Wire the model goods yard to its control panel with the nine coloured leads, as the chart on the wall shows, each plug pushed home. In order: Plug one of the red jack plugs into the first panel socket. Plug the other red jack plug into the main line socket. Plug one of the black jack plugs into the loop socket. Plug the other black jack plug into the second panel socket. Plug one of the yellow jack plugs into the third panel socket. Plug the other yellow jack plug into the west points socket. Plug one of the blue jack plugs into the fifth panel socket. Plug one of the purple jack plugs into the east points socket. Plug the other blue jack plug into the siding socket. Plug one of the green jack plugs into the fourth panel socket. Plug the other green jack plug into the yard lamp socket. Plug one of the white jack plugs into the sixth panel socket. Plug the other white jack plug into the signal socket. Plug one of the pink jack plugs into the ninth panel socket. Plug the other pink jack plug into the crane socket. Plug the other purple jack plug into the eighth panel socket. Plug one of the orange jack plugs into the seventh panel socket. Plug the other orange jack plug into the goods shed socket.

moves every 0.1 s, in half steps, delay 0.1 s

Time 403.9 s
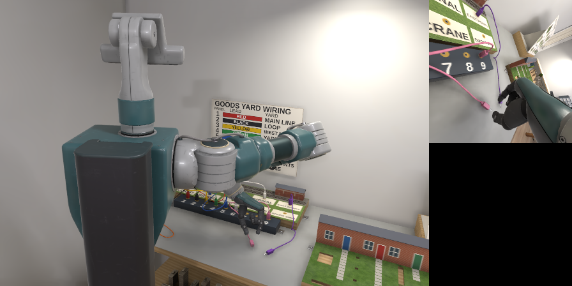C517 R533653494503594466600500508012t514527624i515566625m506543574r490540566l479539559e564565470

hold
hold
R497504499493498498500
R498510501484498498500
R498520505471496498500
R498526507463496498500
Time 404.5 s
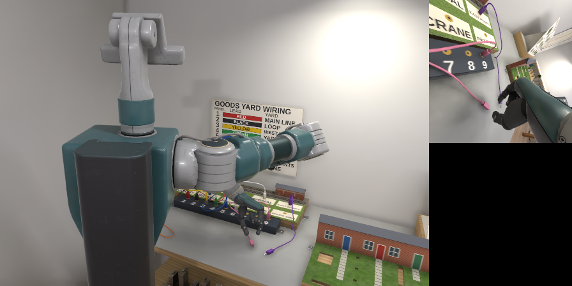C517 R533654494504592460600500509012t514527624i515566625m506543574r490540566l479539559e563566472

R498528507459496495500
R498528507461496494500
R498526505471496496500
R498522501482498498500
R499516498
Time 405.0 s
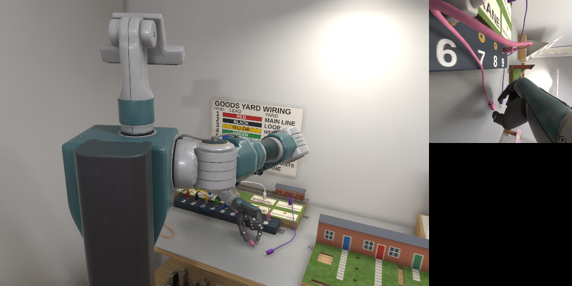C517 R533661495509573432599500513012t514527624i515566625m506543574r490540566l479539559e552573483

R499512496
R499506498500500500500
hold
hold
hold
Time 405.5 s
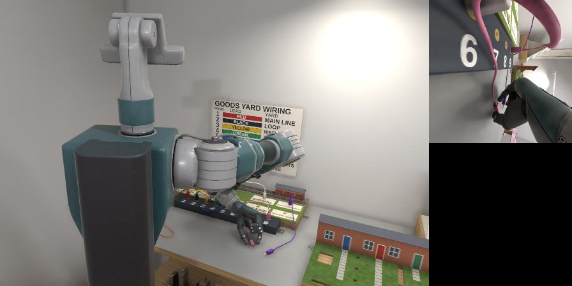C517 R533664495509570430599500513012t514527624i515566625m506543574r490540566l479539559e550575484

Rt501504500i500496500
R497500499
R497502499i500496500
Rt500503500i500496500
R499500496t500503500i500495500
Rt500503500i501494500
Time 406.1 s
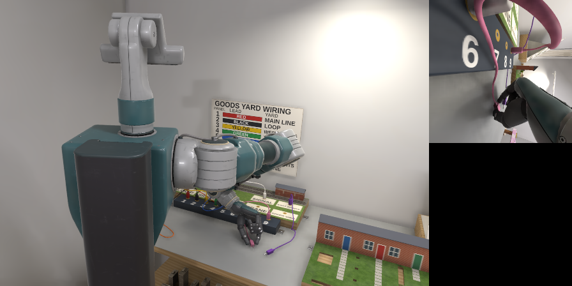C517 R533664495509571430599500513006t515532624i515563626m506543574r490540566l479539559e550575484

Rt500503501i501494500
Rt500503501i501493500
Rt500504500i501492499
Rt500505498i501493497
Rt501513495i502485494m500500498r500500498l500501498
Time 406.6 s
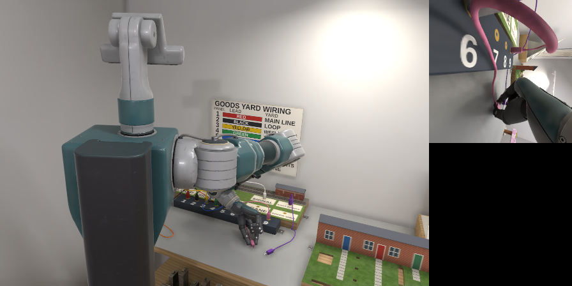C517 R533664495509571430599500513001t515535625i516558627m506543574r490540566l479539559e550575484

Rt502521492i504479491m500500497r500500497l501500497
Rt502522491i504478490m500500497l501500497
Rt503521492i504477490m500500497r500500497l501500498
Rm500500497r500500497l501500498
Rm500500497l500500498
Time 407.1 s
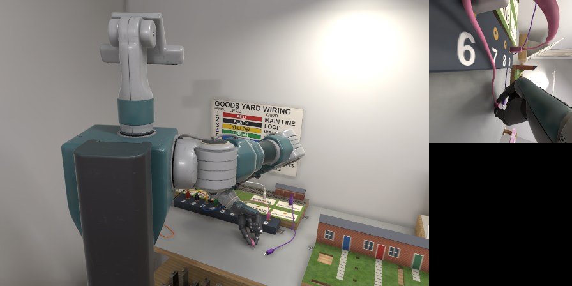C517 R533663495509570430599500513000t514537624i518557626m506544570r490540562l479539556e550575484

R496502500t504519493i502478491m500500497r500500497l500500498
R496492501t504518493i502479491m500500497l500500498
R497480503504500500500t504517494i501480492m500500497r500501497l500501498e503484501
R498460512512504502500t505516494m500500497l500501498e516464492
R499434520519510503500t508513496i494485494
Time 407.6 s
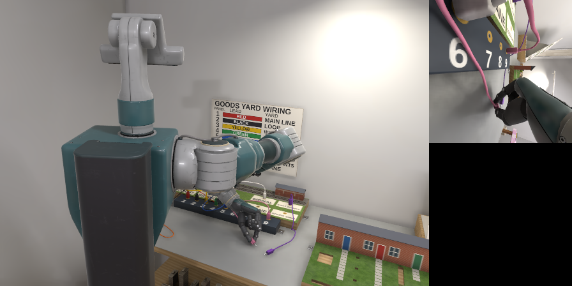C517 R533661496509572431599499513000t511537624i520556626m506544565r490541558l479540553e551574484

R503412529529518504500t509509498i501491497m500501498r500501499l500501499
R506404536537522501500t505508498i501493498
R506410543542524498500m500501500r499502499
R502424544544524498500t499509497
R502448544546526497500
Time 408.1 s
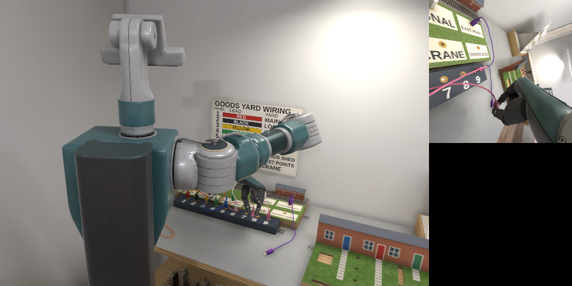C517 R534639507498590457600500495001t518535625i516557626m506545563r490542556l478541551e559560476

R505470541547526494500r500500501
R505488539548526490500t500508498m500500501
R502496538549526487500
R499500537548526485500
R499500537547528484500
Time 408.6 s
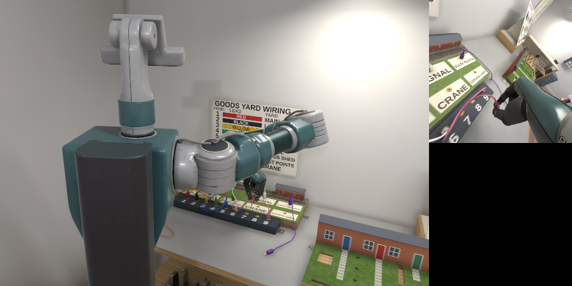C517 R536634520500600500596500471001t517535625i516557626m506545564r490543557l478541551e563557471

R499500537547528482500
R498502537543526479500e478504526
R498504537542526477500
R496508540544526474500
R496524540541526473500
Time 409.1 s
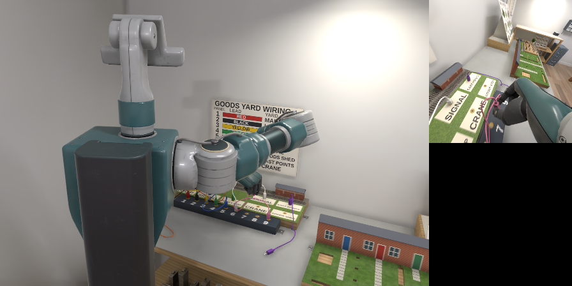C517 R536634532523590537585500448001t517535625i516557626m506545564r490543557l478541551e558558477

R496538538535524473500
R497550531528520478500
R500554522520512486500t500510497i502490497
R502544510510506492500t499512496i502487495m500500499r500500499
R501526502t500513496i503485495
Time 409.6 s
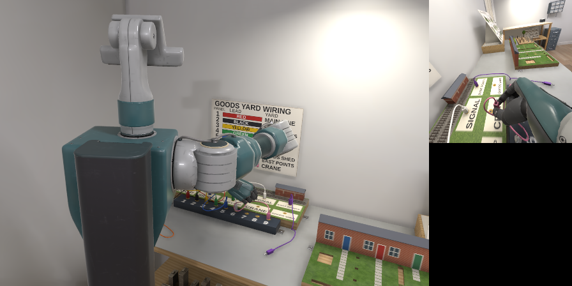C517 R537645542547571552575500434001t516535625i516557626m506545564r490543557l478541551e546569488

R497510499t500511497i502487496r500501499
Rt500508498i501491497
Rt501509498
Ri501490497m500500501r500500501
hold
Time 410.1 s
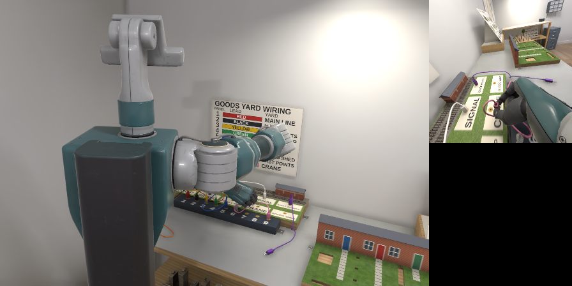C517 R537648542547571552574500433002t514534625i516557626m506545563r490543556l478541551e544572489

hold
R514500509501500504500
R531504518502500506500
R533506519502500506500
R522508513501500504500
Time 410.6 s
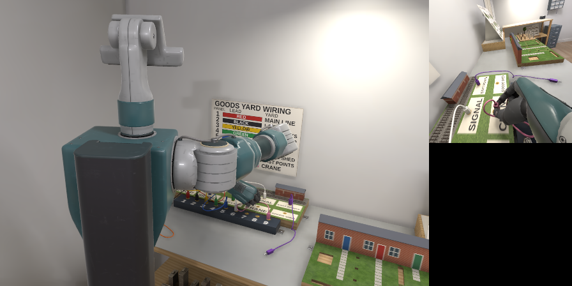C517 R542649545545572553574502433001t514534625i516557626m506545564r490543557l478541551e546571487

R509508505
R500510500
R497508499
R499504498
R499502498
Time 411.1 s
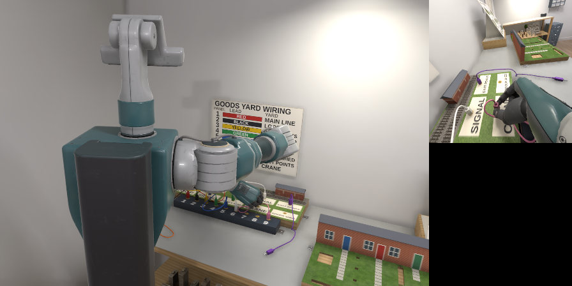C517 R544651546545572553574503433001t514534625i516557626m506545564r490543557l478541551e546573487

R498500501
R497500497
R497500493
R498500494
R500500500
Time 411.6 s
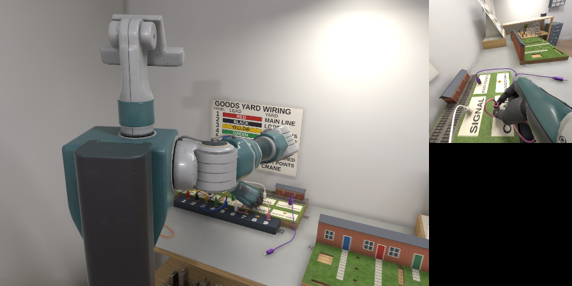C517 R544652546544572553574504433002t515534625i516557626m506545564r490543557l478541551e546573487

R498500501
R497500499
hold
hold
R499502498
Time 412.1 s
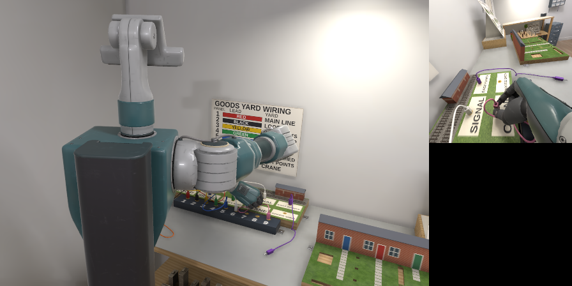C517 R544652546545572553574503433002t515534625i516557626m506545564r490543557l478541551e546573487

R497506499
Rt501511497i502489497l500500501
Rt501513496i502487496m500500499r500500499
R500500500t501515496i503485495l500501500
Rt501516495i503484494
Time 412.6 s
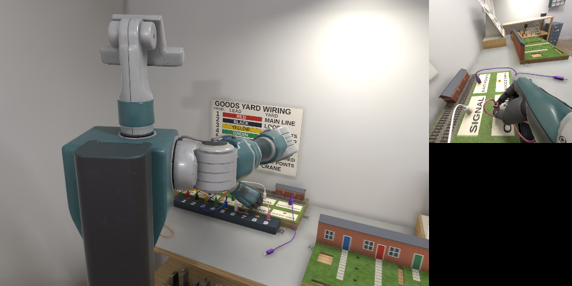C517 R544653546545572553574503433001t515534625i516556627m506545564r490543557l478541552e546573487

Rt501518494i503482493m500500499
Rt501520493i502480492l501500499
R499500498t501515496i501486495r500500499
R497506499t502519494i503482493
R496510500t502522492i504479491
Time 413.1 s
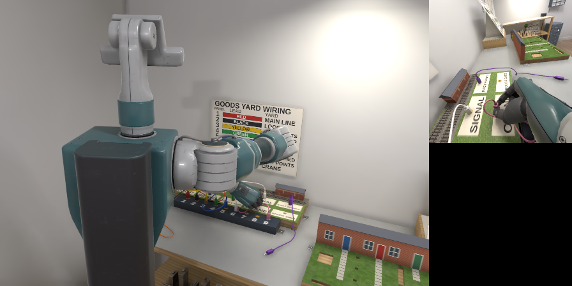C517 R544653546545572553574504433001t515534625i516556626m506545563r490543556l478542551e546573487

R496514500t502524491i504476490
R498516501t503527489i505474488
R500518500t503527489i505473488
R500518500
R500516500
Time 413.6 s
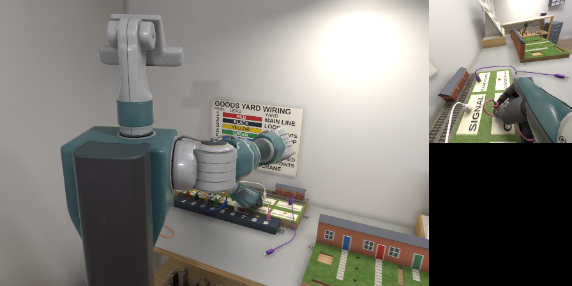C517 R544655546545572554574504433000t515535625i516556626m506545563r490543556l478542551e545575488

hold
hold
R499504498t502524490i504476489m500500501r500500501l500500501
R499498498t501512495i502490495m500500502r500498503l500500503
Rt500498499i499505499m500500506r500499505l501498506
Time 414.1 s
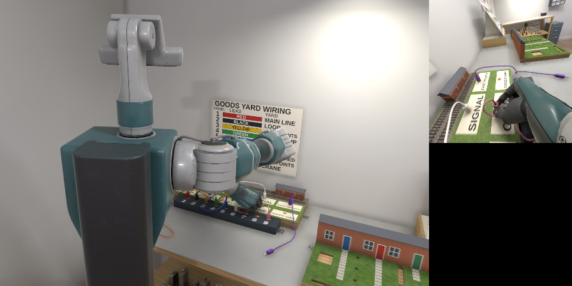C517 R544655546545572553574503433000t515535625i517555626m506545563r490543556l478542551e545575488

Rt500493499i498511499m500498509r500498505l501498507
Rt500492500i498511500m500499505r500499504
Rt500493500i499508500m500500502r500500502l500499503
Rt500497500i500502500m500500502r500500502
Rt500499500m500500503r500500502
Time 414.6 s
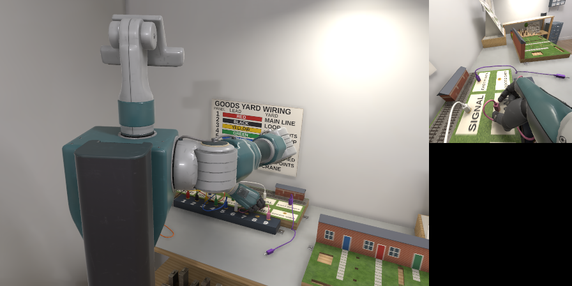C517 R544655546545572553574503433014t515527624i515567625m507544571r490541563l479539559e545575488

R497496497t500501500r500500502
R493490494r500500502
R489482487
R482468475498500501500
R477454464497502503500
R481442456490504508500
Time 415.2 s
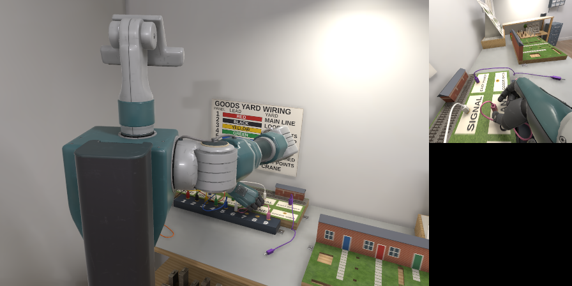C517 R542651544544572553574503433013t515527624i515567625m507544574r490541566l479539559e547573487

R488438447482504515500e534456476
R500444435475508523500
R511454425470510527500
R516472414467510530500
R517486407466512535500
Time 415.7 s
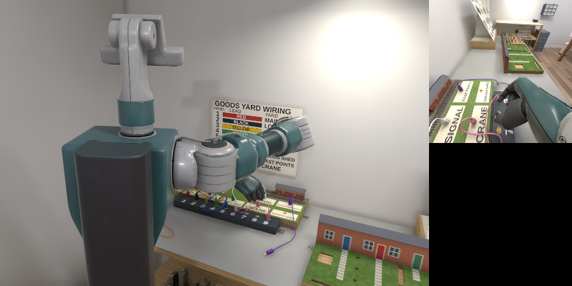C517 R540637528534586537570503429013t515527624i515567625m507544574r490541566l479539559e558563478

R518496403465512535500
R519500400466512535500
R518504403467512537500
R519512407468512538500
R516528416470512538500
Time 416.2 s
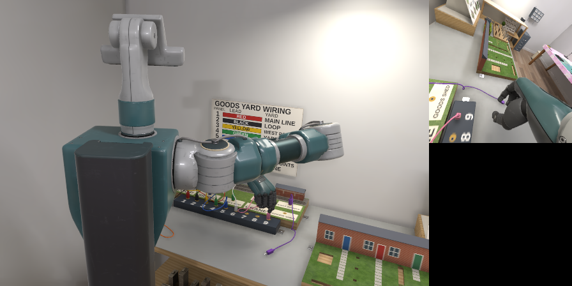C517 R544636501506600507562502421013t515527624i515567625m507544574r490541566l479539559e572562459

R513546430472512537500
R510558449476510531500
R508562465482508524500e502512495
R503548480489504515500e499508503
R500530489495502509500
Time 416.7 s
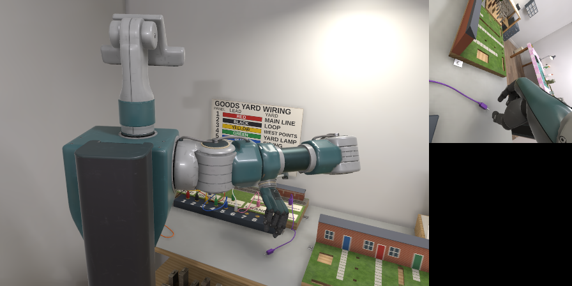C517 R547649484475595484554500416013t515527624i515567625m507544574r490541566l479539559e577567448

hold
R499502498
hold
hold
hold
R499504498496498506500
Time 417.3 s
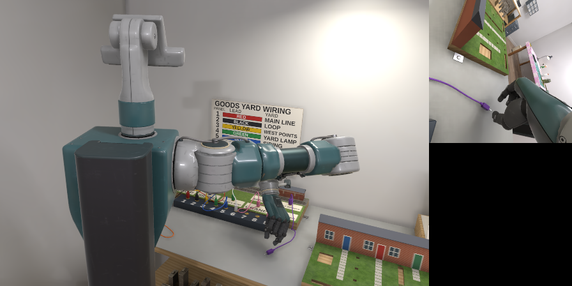C517 R547653483471594482553500415013t515527624i515567625m507544574r490541566l479539559e577568449

R502510499491496514500
R503520501484492524500
R501526504480490531500
R501530504477490535500
R501528504478490532500
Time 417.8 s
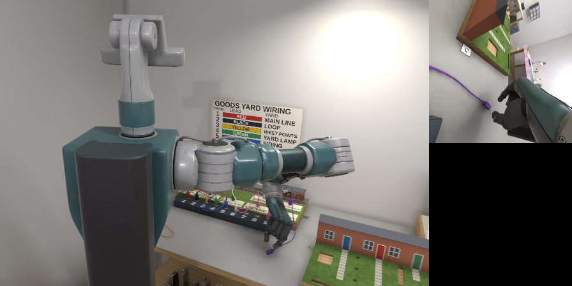C517 R547656483457585470557500418013t515527624i515567625m507544574r490541566l479539559e575571453

R501526502484492524500
R500522500488496513500
R499518498
R499512498
hold
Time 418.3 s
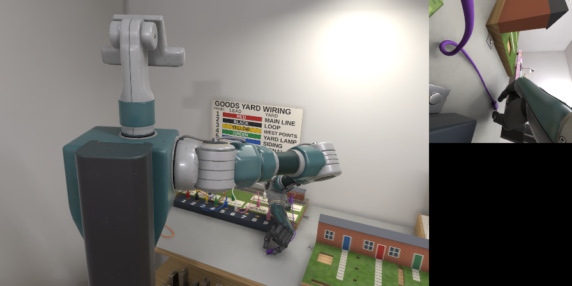C517 R547663483444571456562500421013t515527624i515567625m507544574r490541566l479539559e570577461

R499500498
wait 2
Rt500504500i500495500
R499500496
Rt500504500i500495500
Rt500503500i500495500
